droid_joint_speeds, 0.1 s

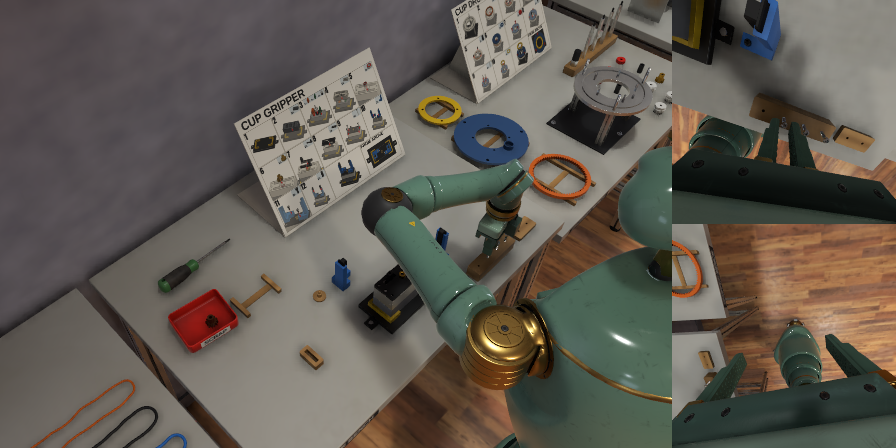R joints 143 84 -113 131 -119 129 -128, 330 -360 233, 0 0 -100, -77 -64 0, 110. L joints 99 19 -101 103 -121 95 94, 436 39 68, 0 0 -100, 63 -77 0, 15. Torso joints 305. Base. Camera -325 598 1184, 62 -17 -76, -26 -97 0

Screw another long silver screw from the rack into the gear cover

[0.00, 0.00, 0.00, 0.00, 0.00, 0.00, 0.00, 0.00, -0.04, 0.00, -0.02, 0.00, -0.03, -0.03, 0.02, 0.86, 0.000, 0.000, 0.000, 0.00]
